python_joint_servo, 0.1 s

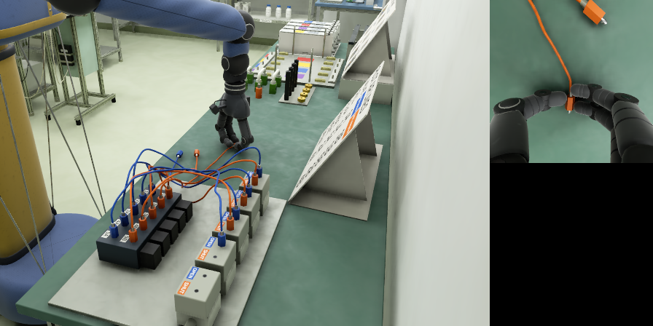R joints 80 22 -102 76 -72 -6 4, 850 -87 6, 0 1 -100, -77 64 0, 8, tips 0 -19 159, 15 8 161, -15 15 160. Torso joints 847. Camera 1176 -1233 622, -22 84 -49, 97 26 2
arm.servo_j([1.389, 0.377, -1.774, 1.325, -1.263, -0.101, 0.070])
arm.gripper.move(0.008)
arm.move_thumb(0.000, -0.019, 0.159)
arm.move_index(0.015, 0.008, 0.161)
arm.move_middle(-0.015, 0.015, 0.160)
torso.move(0.847)

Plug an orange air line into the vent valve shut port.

arm.gripper.move(0.005)
arm.move_thumb(0.000, -0.016, 0.157)
arm.move_index(0.015, 0.005, 0.159)
arm.move_middle(-0.015, 0.013, 0.159)
